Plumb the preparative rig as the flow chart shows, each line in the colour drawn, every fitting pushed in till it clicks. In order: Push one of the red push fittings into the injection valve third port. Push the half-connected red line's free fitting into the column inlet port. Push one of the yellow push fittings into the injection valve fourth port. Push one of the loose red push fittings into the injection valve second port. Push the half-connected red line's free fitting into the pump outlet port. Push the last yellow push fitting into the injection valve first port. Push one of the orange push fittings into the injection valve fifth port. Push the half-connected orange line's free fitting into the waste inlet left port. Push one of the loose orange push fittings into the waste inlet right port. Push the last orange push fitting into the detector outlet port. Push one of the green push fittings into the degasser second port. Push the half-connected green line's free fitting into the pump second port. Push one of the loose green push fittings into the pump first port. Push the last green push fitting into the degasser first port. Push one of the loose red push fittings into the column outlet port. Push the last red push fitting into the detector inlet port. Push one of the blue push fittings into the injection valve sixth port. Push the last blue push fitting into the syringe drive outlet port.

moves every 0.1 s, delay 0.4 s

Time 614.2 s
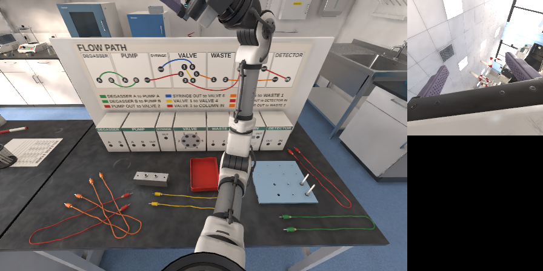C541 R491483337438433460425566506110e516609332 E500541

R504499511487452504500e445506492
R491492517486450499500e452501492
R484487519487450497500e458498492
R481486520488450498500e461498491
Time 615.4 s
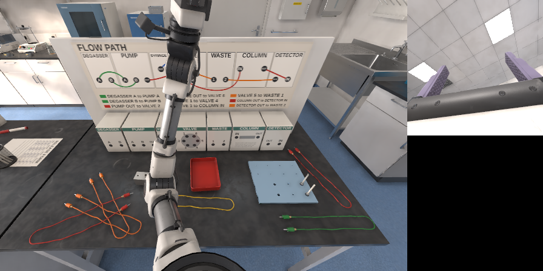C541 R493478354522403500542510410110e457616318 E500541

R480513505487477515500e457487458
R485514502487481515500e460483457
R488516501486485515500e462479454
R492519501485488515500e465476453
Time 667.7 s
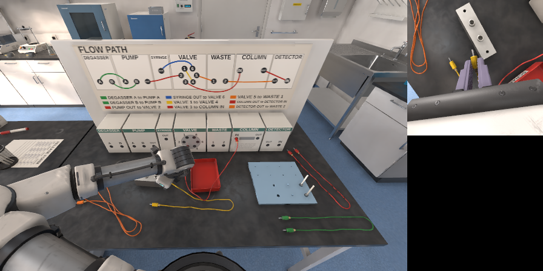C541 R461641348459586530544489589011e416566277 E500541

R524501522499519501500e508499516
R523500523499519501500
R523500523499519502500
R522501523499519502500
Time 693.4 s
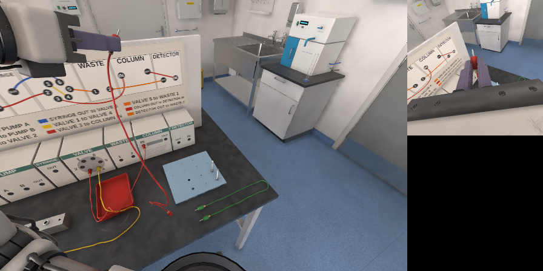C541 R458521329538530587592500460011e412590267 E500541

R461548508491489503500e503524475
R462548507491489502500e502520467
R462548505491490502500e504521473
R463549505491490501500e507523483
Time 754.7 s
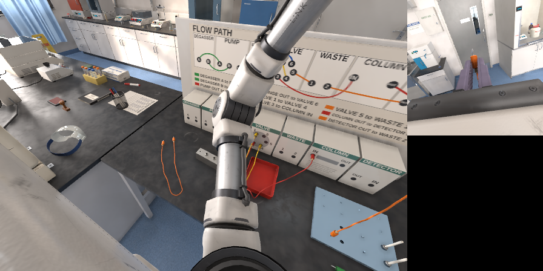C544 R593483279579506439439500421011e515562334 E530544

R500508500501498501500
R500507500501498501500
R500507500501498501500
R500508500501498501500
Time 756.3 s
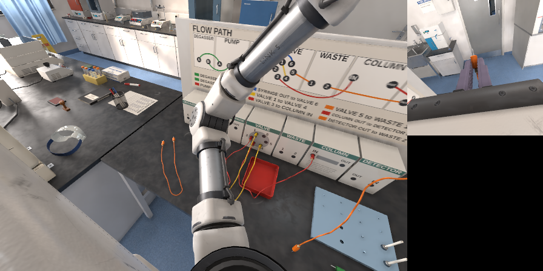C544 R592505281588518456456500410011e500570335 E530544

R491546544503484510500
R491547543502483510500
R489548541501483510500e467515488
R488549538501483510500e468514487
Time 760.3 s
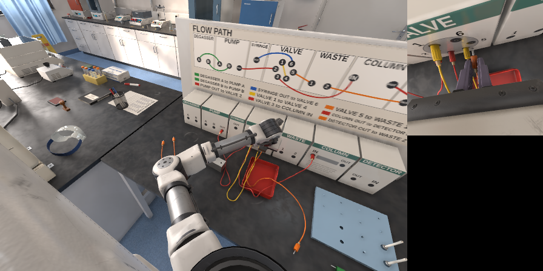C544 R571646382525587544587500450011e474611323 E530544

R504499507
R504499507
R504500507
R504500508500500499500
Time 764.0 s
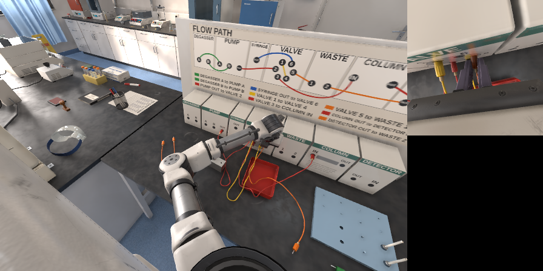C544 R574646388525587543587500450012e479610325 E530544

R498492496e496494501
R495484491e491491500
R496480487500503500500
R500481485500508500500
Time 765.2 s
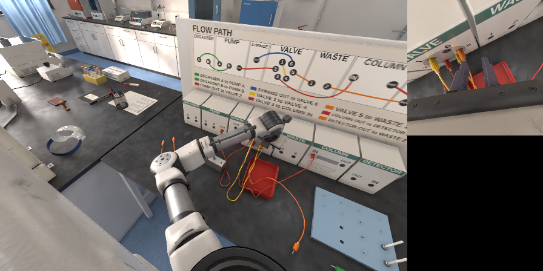C544 R576638376537587534568500426026e472608323 E530544

R506500481500520500500
R506500481500520500500
R505500481499520500500
R505500481499520500500
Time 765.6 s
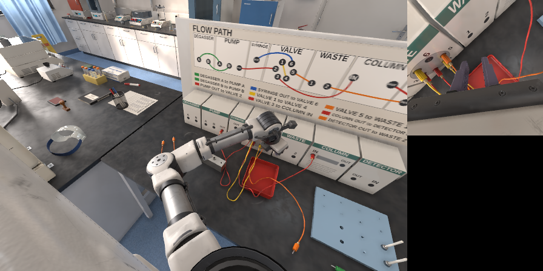C544 R578638368545587523545500411026e470607323 E530544

R505500481500519500500
R505500481500519500500e501499501
R504501480500520500500e502498502
R503501480500520500500e503499502
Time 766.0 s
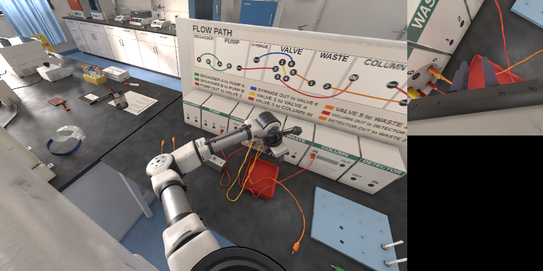C544 R581638360549587509518500402026e470608322 E530544

R503501480500519500500e504501502
R503500480499519500500e505500502
R502500481499520500500
R501500481500520500500
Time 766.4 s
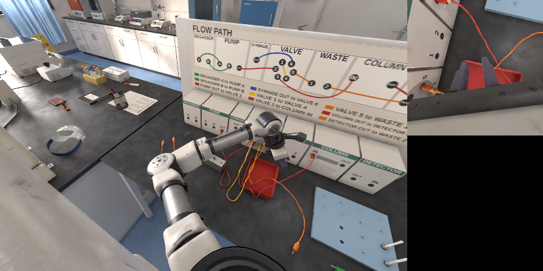C544 R582638352550587495490500401026e471608323 E530544

R501501481500520500500
R501501480500519500500
R501500480500519500500
R501500480500520500500e508497505
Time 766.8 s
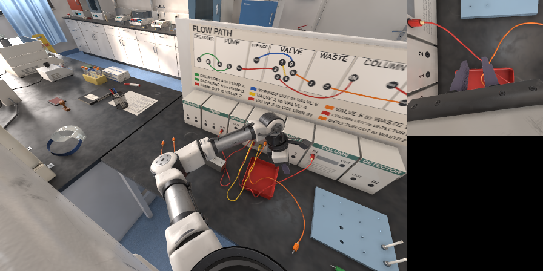C544 R583638344546587481463500407026e474608324 E530544

R500500480500520500500e509496505
R499500480500519500500e510497505
R500500480500519500500e512497505
R500501480500520500500
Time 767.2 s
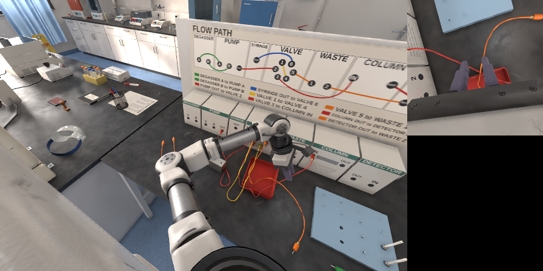C544 R584638336540587470439500421026e477608325 E530544

R500500480499520500500
R500501480500520501500
R500500480500519501500
R500500480500519500500
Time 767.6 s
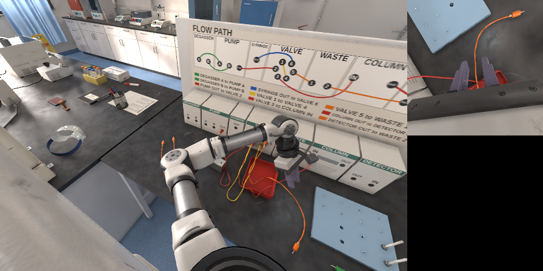C544 R584638328530587460419500441026e481607327 E530544

R500501480500519500500e515496505
R500501480500520500500e515496505
R500502480500520500500e515498504
R499503480499520500500e516500503
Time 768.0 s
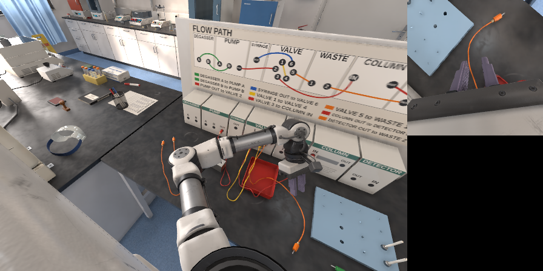C544 R584638320517587453406500465026e487607329 E530544

R499505480499520500500e516496504
R500506480500519500500e515484507
R500507481500519500500e515485506
R499506481500519500500e517491504
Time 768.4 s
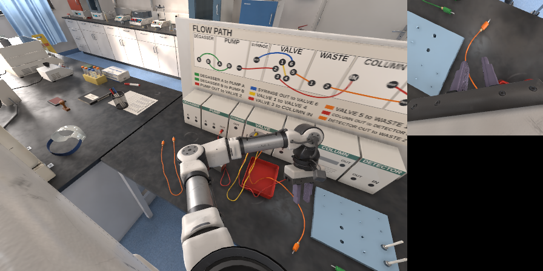C544 R584639311503587450400500493026e493606331 E530544

R499508482500520500500e517490504
R499510483500520500500e518485505
R498511484500519500500e518490503
R498512484500519500500e518498501
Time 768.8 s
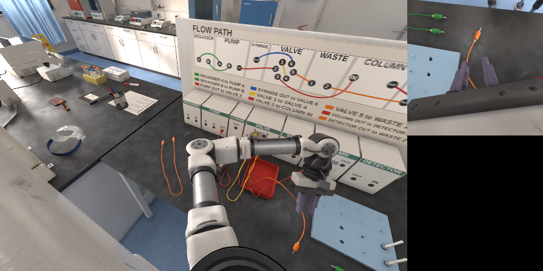C544 R583642303490586451402500521026e500601333 E530544

R498513484500520500500e519496501
R498514485500520500500e520489502
R498515487500519500500e520491501
R498515488500518500500e517497500
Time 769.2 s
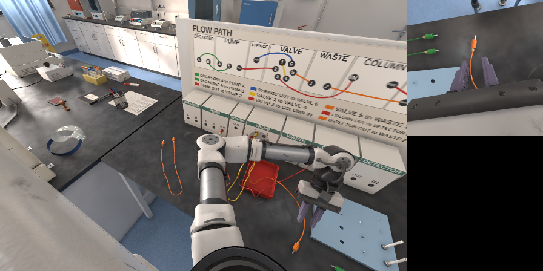C544 R583647296476586456412500547026e507598334 E530544

R498510492500512500500
hold
hold
R500500500500500500500
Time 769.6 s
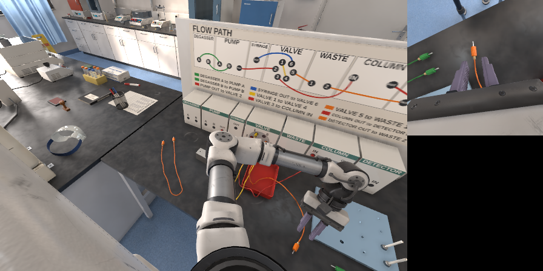C544 R582652291465586464428500569026e515595335 E530544

hold
R498507497
R494515494
R492520491500499500500
R492519491
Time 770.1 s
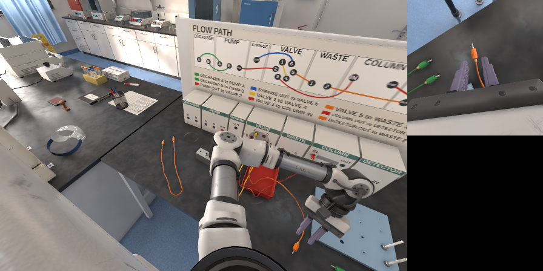C544 R582653290463586466431500573026e516595335 E530544

R493516492
R495512496
R497507498
R499503499
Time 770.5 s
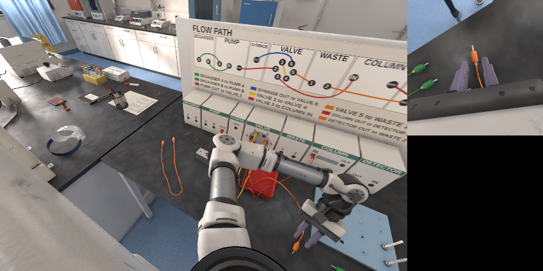C544 R579659287464586465431500572026e514599334 E530544

hold
hold
R500500500500500500474
hold
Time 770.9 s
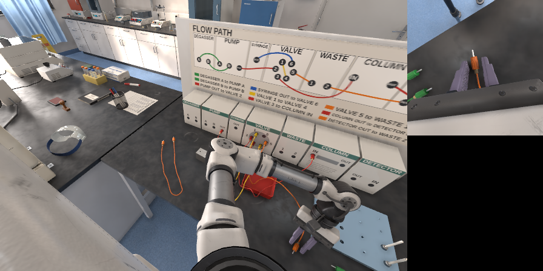C544 R578664286464586465430500572026e513601333 E530544

hold
hold
hold
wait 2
R500494500
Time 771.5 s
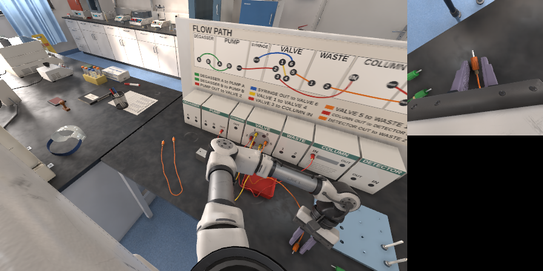C544 R577664285464586465430500572012e513601333 E530544

R500487500e500491502
R500479500e500487503
R500475500e500486503
R500474500
R500477500
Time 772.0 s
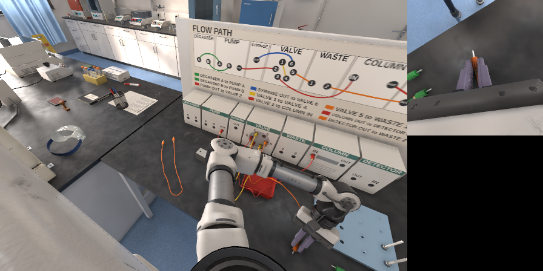C544 R578662285464587465430500572011e513600334 E530544

R500485500
hold
hold
hold
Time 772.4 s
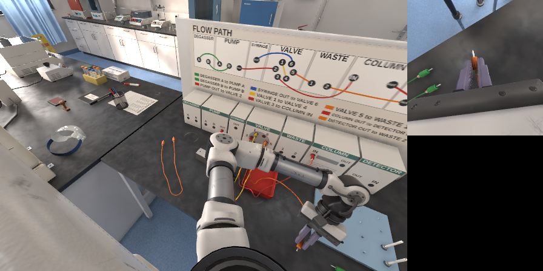C544 R578653285464587465430500572011e513595335 E530544

hold
R500494503500492500500
R500488507500484500500
R500484511500480500500e478494501
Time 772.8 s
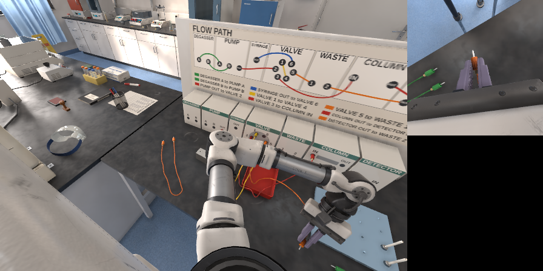C544 R578650286464586465431500572011e513594335 E530544

R500486512500480500500e477493501
R500488514500480500500e477494500
R500490515500481500500e477497499
R500491516500481500500e478498498
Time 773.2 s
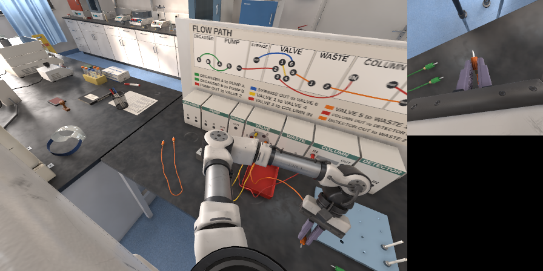C544 R578646288470587460419500558011e508593335 E530544

R500493517500480500500e477499497
R500495518500480500500e477498497
R500496518500480500500e478497497
R500497518500480500500
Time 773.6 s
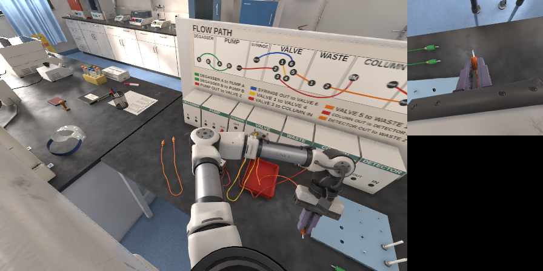C544 R578641294483587453406500534011e498591335 E530544

R500497518500481500500
R500498518500481499500
R499499518500480500500
R499499518500480500500e481498494
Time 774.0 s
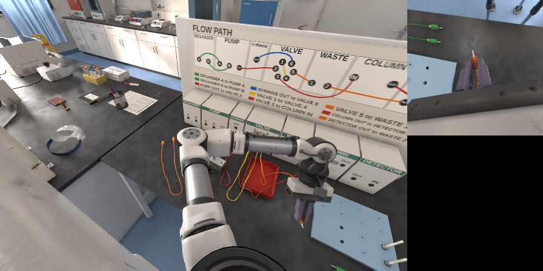C544 R577639301497587450400499506011e489590333 E530544

R499499518500480500500e482496494
R500500517500481500500
R500500517500480500500
R500500518501480500500
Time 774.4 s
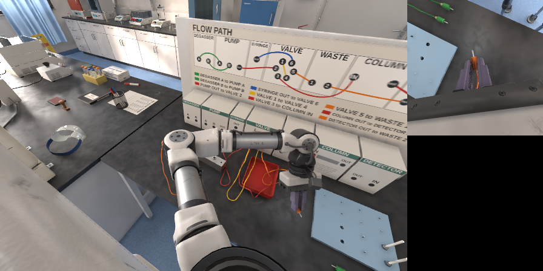C544 R577638309511586451402500478011e481591331 E530544

R499500518501480500500
R499500518500481500500e486497494
R499499518500480500500e486495494
R500500518500480500500e487496494
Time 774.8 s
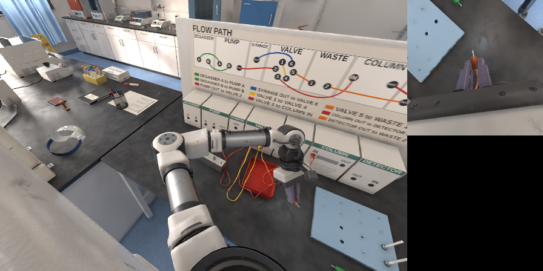C544 R577639316524587456413500451011e474591328 E530544

R500500518500480499500e487499493
R500500518500481499500
R500500518500480500500
R500500517500480500500
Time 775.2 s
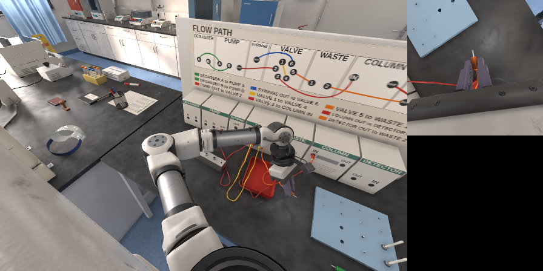C544 R577638323535587465430500429011e468590326 E530544

R499500517501480500500
R499500517501481500500e492493496
R500500518500480500500e493491497
R501500518500480500500
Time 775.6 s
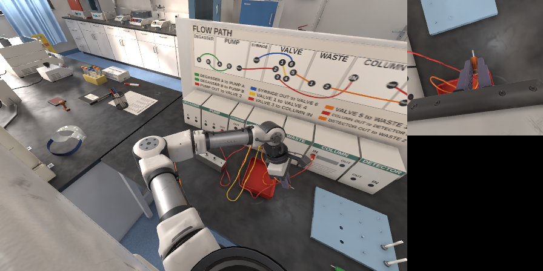C544 R577639331544586476452500412011e463590323 E530544

R501501518500480500500
R500501518500481500500
R501501518500481500500
R502501518500480500500e500493501
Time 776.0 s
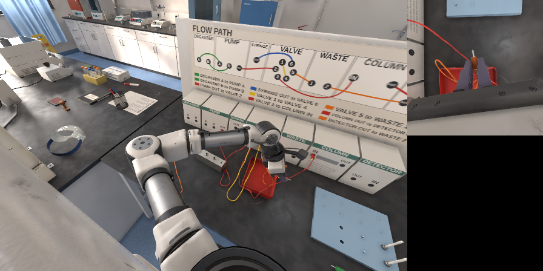C544 R577639338549587489479500402011e461587322 E530544

R503501517500480500500e504492503
R502502517500480500500e505495503
R503503517501480500500e507497504
R504503517501480500500e508496505
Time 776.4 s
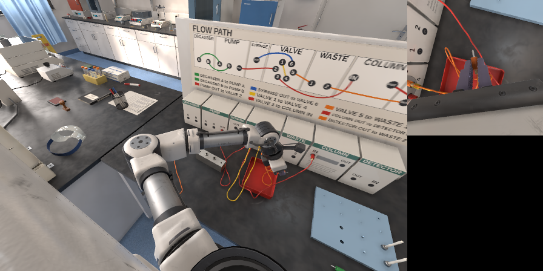C544 R577639345550587503506500400011e460585322 E530544

R504504517500480500500
R505503517500480500500
R506504516500480500500
R507505515500480500500
